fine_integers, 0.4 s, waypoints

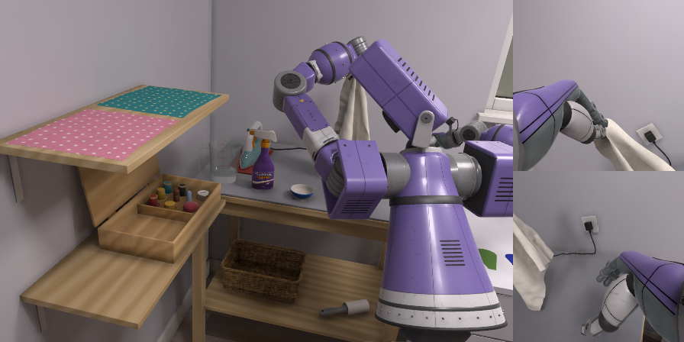R 525 -214 152, 12 70 -71, 98 -17 0, 71, tips 15 4 124, 21 90 125, 4 90 125, -12 90 121. L 645 10 431, 59 -16 -79, -76 20 -62, 0, tips 14 -39 125, 21 -49 125, 4 -48 125, -13 -46 122. Base. Camera -860 556 676, 91 -12 -40, -11 -99 6
52513,-21446,15223,-19297,-16168,-8009,7088,1485,391,12434,2096,8964,12530,411,8993,12486,-1225,9012,12134,64494,1024,43063,-16091,21008,-7261,0,1417,-3941,12484,2137,-4934,12532,395,-4765,12509,-1295,-4646,12152,0,0,0

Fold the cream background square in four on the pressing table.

52511,-21442,15225,-19298,-16168,-8008,7100,1492,399,12436,2114,9020,12497,410,8998,12481,-1217,8999,12166,64494,1026,43068,-16088,21007,-7263,0,2034,-7770,10452,1823,-2568,11310,509,-3700,11945,-1295,-4639,12152,-17,24,2
